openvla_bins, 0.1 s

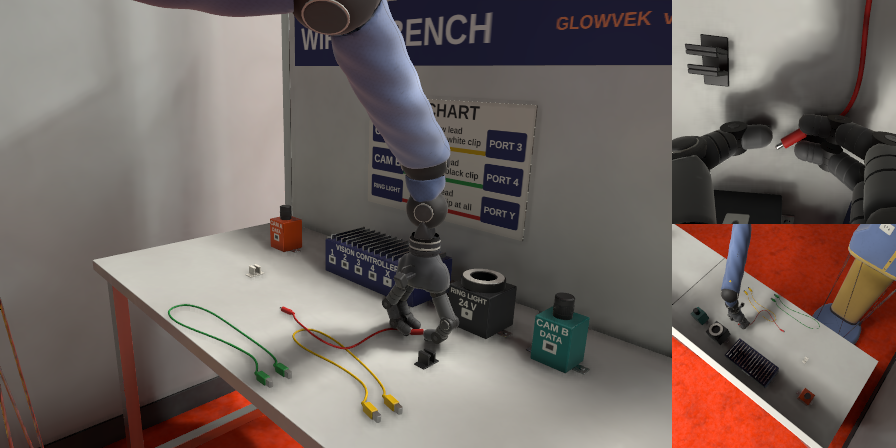R 168 224 1075, -1 96 28, -69 -21 69, 24, tips 0 -23 158, 15 24 160, -15 22 160. Base. Camera 518, 1 -96 -28

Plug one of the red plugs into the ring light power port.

128 124 127 128 128 128 38 128 128 128 128 128 128 128 128 128 128 128 128
